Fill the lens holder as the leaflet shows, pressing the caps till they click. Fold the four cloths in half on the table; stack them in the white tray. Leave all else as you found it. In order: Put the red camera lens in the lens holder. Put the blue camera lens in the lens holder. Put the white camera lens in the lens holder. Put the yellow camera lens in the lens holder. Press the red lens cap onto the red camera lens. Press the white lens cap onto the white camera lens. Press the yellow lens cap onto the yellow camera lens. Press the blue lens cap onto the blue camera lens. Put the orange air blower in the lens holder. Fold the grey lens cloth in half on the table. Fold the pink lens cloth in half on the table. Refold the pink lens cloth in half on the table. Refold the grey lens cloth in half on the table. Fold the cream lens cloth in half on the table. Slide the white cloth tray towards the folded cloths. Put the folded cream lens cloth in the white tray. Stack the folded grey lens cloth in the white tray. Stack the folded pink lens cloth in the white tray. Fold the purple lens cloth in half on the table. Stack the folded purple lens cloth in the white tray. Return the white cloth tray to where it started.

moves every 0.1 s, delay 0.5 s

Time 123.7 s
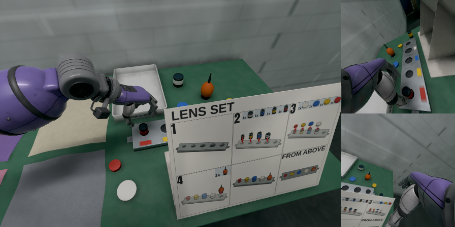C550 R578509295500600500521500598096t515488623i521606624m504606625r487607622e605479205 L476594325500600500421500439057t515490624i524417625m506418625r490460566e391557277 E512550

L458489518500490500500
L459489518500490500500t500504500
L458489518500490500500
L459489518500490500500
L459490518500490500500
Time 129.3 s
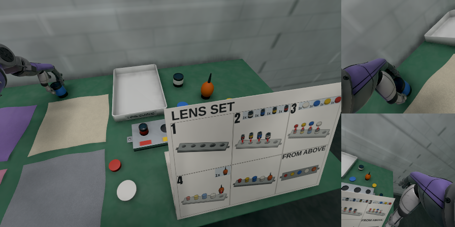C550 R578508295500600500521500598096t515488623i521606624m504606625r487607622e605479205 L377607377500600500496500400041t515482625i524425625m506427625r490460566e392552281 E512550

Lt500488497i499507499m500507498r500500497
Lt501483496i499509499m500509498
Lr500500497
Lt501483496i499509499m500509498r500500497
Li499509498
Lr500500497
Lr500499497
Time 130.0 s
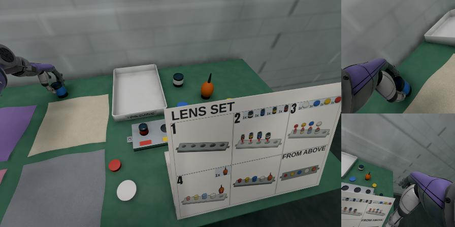C550 R578508295500600500521500598096t515488623i521606624m504606625r487607622e605479205 L377607377500600500496500400036t515476624i523426625m506426625r490460564e392552281 E512550

L500496500
L500489499
L500483499r500499498
L499482499
L502481497500501500500
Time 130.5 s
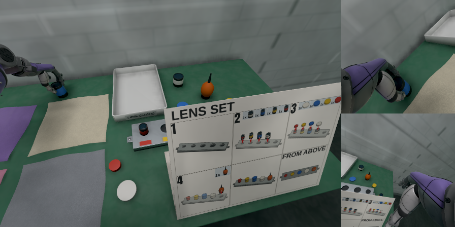C550 R578508295500600500521500598096t515488623i521606624m504606625r487607622e605479205 L377607377500600500496500400035t515477624i523426625m506427625r490460560e392552281 E512550

L508480494500503500500r500499499
L513480491500504500500
L514480491500505500500
L521485491499508499500
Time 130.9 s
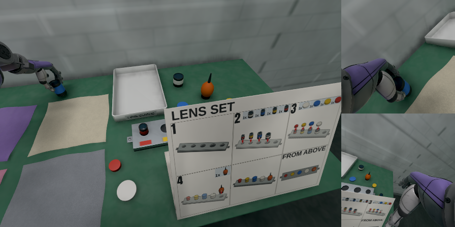C550 R578508295500600500521500598096t515488623i521606624m504606625r487607622e605479205 L377601376500600500496500400035t515477624i523426625m506427625r490458557e390550280 E512550

L534492489499512499500e492492489
L545498488500515500500e493495490
L548501487500516500500
L549501488500516499500
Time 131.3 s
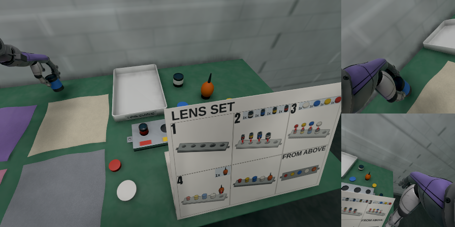C550 R578508295500600500521500598096t515488623i521606624m504606625r487607622e605479205 L381594374499600500492500400035t515477624i523426625m506427625r490457556e386547276 E512550

L549499489500516499500
L547498489500516499500
L547499488499517499500
L546500488499516500500
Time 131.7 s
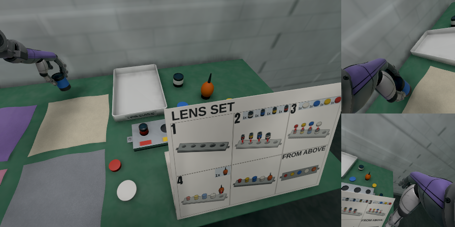C550 R578509295500600500521500598096t515488623i521606624m504606625r487607622e605479205 L396591369499600500474500404035t515477624i523426625m506427625r490457556e384546272 E512550

L548499488500516500500
L549499487500516499500
L549499487500516499500
L547499487500516500500e512507513
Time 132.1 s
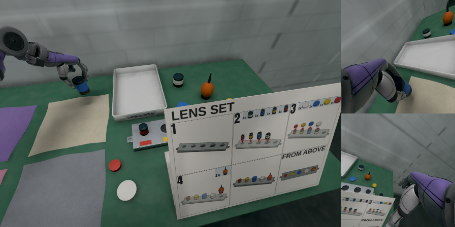C550 R578509295500600500521500598096t515488623i521606624m504606625r487607622e605479205 L417591364500600500451500413035t515477624i524426625m506427625r490457556e385548273 E512550

L549498486500516500500e514507515
L548498486500516500500e516509516
L548500487499516499500
L548499487499516499500
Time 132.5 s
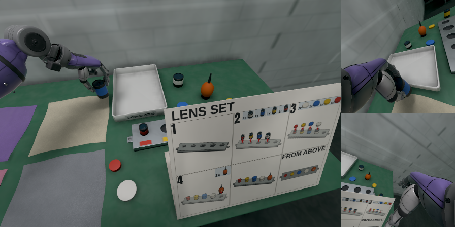C550 R578509295500600500521500598096t515488623i521606624m504606625r487607622e605479205 L438591358500600500432500427035t515477624i524426625m506427625r490457556e388552277 E512550

L547498486500516500500
L547498486500516500500
L548499487500516499500
L543500489500513499500
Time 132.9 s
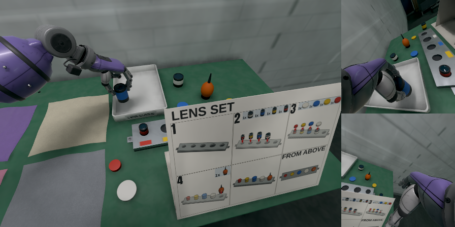C550 R578509295500600500521500598096t515488623i521606624m504606625r487607622e605479205 L458590352499600500416499445035t515477624i524426625m506427625r490457556e396556284 E512550

L535502488500509500500t502483496
L529503488500505500500
L528505487500504500500
L529505488500504499500
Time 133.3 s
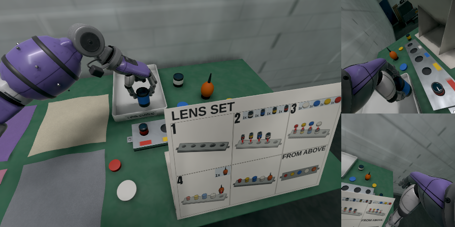C550 R578508295500600500521500598096t515488623i521606624m504606625r487607622e605479205 L481590346500600500405500470035t515477624i524426625m506427625r490457556e407560291 E512550

L530504489500504499500
L531504489500504500500
L529504489500504500500e519502507
L522505490500503500500e513501504
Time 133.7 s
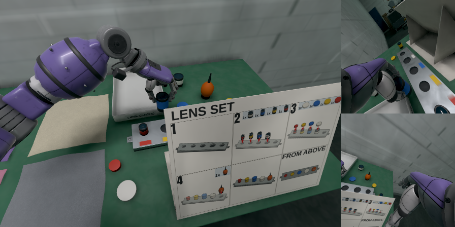C550 R578508295500600500521500598096t515488623i521606624m504606625r487607622e605479205 L495591341500600500402500479035t516477624i524426625m506427625r490457556e415563295 E512550

L512506493
L504508495
L503509496
L503509496
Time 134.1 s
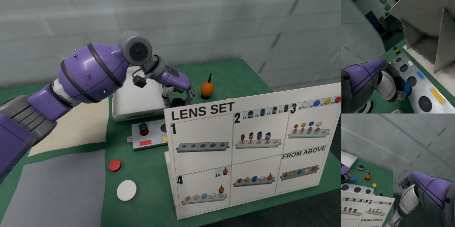C550 R578509295500600500521500598096t515488623i521606624m504606625r487607622e605479205 L507593336500600500401500485035t516477624i524426625m506427625r490457556e423565298 E512550

L504509496
L503506497
L501502498
L500500499
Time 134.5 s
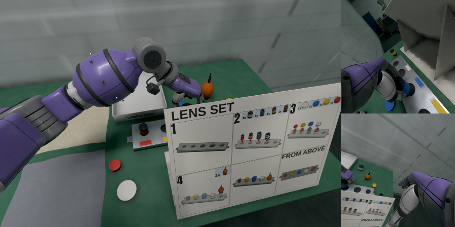C550 R578509295500600500521500598096t515488623i521606624m504606625r487607622e605479205 L512597333500600500401500487035t516477624i524426625m506427625r490457556e425566298 E512550

hold
hold
hold
hold
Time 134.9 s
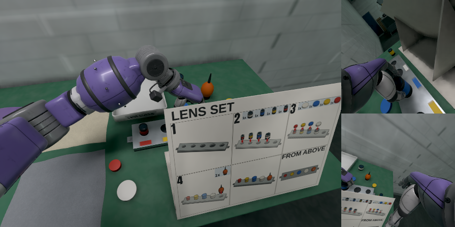C550 R578509295500600500521500598096t515488623i521606624m504606625r487607622e605479205 L513600332500600500401500487035t516477624i524426625m506427625r490457556e426568297 E512550

hold
L501501502
L501503503
hold
L500501501
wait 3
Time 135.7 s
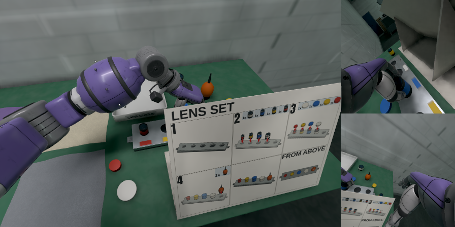C550 R578509295500600500521500598096t515488623i521606624m504606625r487607622e605479205 L513600332500600500401500487035t516477624i524426625m506427625r490457556e426568297 E512550

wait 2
L501501500
L501503499
L500504499
L500504500
L500504501
L500505500
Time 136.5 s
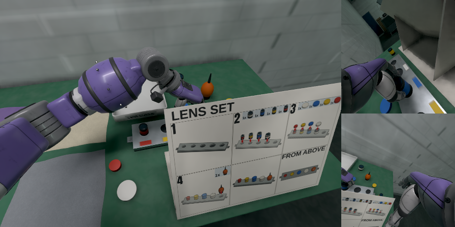C550 R578509295500600500521500598096t515488623i521606624m504606625r487607622e605479205 L514601333500600500401500487035t516477624i524426625m506427625r490457556e426568297 E512550

L500505500
L499505500
L500505500
L500504500
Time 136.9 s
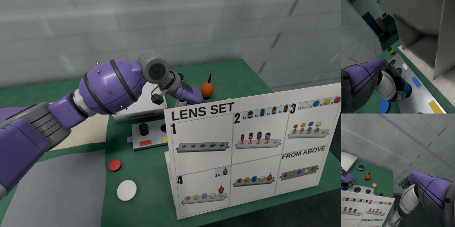C550 R578509295500600500521500598096t515488623i521606624m504606625r487607622e605479205 L514603333500600500401500487035t516477624i524426625m506427625r490457556e427569297 E512550

L500502500
L500502500
hold
hold
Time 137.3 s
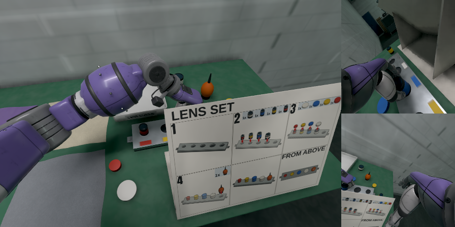C550 R578509295500600500521500598096t515488623i521606624m504606625r487607622e605479205 L514605333500600500401500487035t516477624i524427625m506427625r490457556e427570296 E512550

hold
Lt500491499i500504500m500504499
Lt501500500i500501500m500501500
Lt500501500i500499500m500499500
Lt500501500i500498500m500498500
L500502500t500501500i500497500m500497500
Lt500502500i500497500m500497500
Lt500510500i500492500m500492500r500501504
Lt499512500i500491500m500492500r500501505
Lt499509500i500494500r500501505
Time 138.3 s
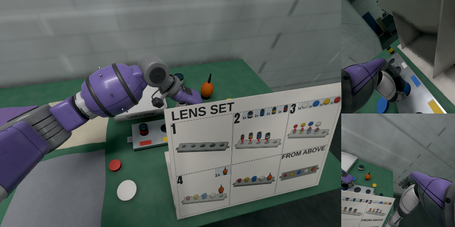C550 R578509295500600500521500598096t515488623i521606624m504606625r487607622e605479205 L514606333500600500401500487039t516479625i524425625m506425625r490457556e427570296 E512550

Lr500501505
Lr500501505
Lr500501504
L500497501
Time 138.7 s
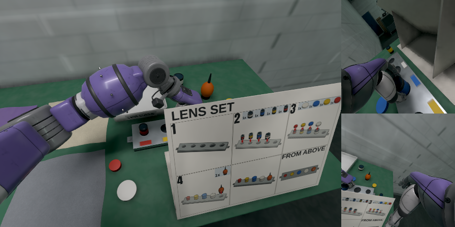C550 R578509295500600500521500598096t515488623i521606624m504606625r487607622e605479205 L514606333500600500401500487054t516487625i524418625m507418625r490458559e427570296 E512550

L499491501
L499486502
L498484502
L499484501
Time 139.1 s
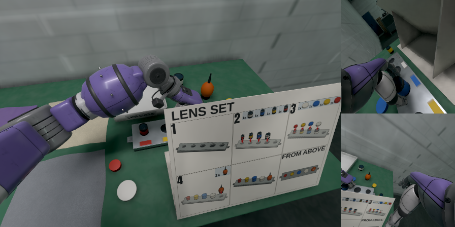C550 R578509295500600500521500598096t515488623i521606624m504606625r487607622e605479205 L514606333500600500401500487060t515491625i524416625m507416625r490460565e427570296 E512550

L499483501
L500488501
L500493501
hold
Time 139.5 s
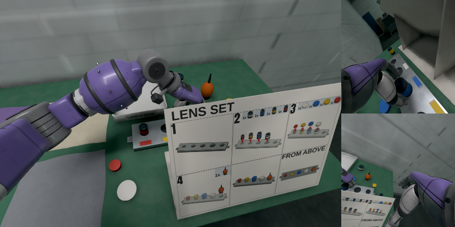C550 R578509295500600500521500598096t515488623i521606624m504606625r487607622e605479205 L513601333500600500401500487060t515491625i524416625m507416625r490460566e427568297 E512550

hold
hold
L496498510500495500500t500506500i500494500m500494500
L491495520500489500500t500509500i500492500m500491500
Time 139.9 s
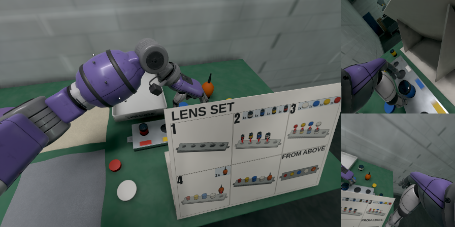C550 R578509295500600500521500598096t515488623i521606624m504606625r487607622e605479205 L513596334500600500401500487060t515491625i524416625m507416625r490460566e427566299 E512550

L489494525500487500500
L489494525500487500500
L489494525500486500500
L490495526501486500500
L493497530501485500500
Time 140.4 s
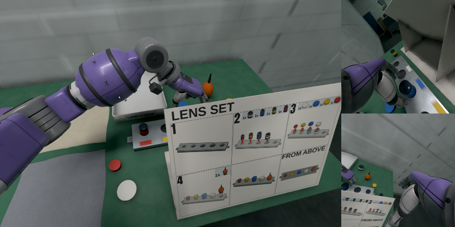C550 R578509295500600500521500598096t515488623i521606624m504606625r487607622e605479205 L512595337500600500402500482066t515493625i524413626m507413625r490460566e426565299 E512550

L497500533500484500500
L500502536500484500500
L501502538501483500500
L501503537501483500500
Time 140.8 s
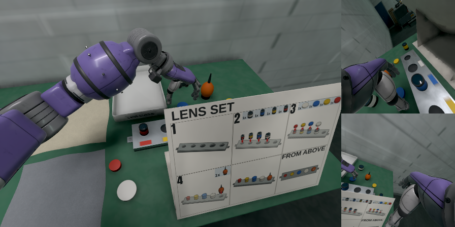C550 R578509295500600500521500598096t515488623i521606624m504606625r487607622e605479205 L507592347500600499407500462077t515500625i524408625m507407625r490460566e426563300 E512550

L500503537501483500500
L500503537501483501500
L500502536501483501500
L500502536501483500500
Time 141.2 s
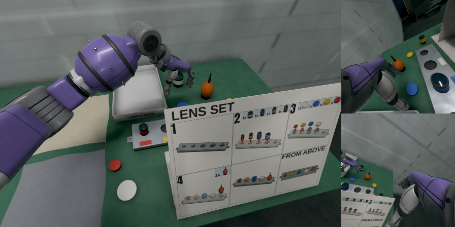C550 R578509295500600500521500598096t515488623i521606624m504606625r487607622e605479205 L506592362500600499419500442077t515500625i524408625m507407625r490460566e432561303 E512550

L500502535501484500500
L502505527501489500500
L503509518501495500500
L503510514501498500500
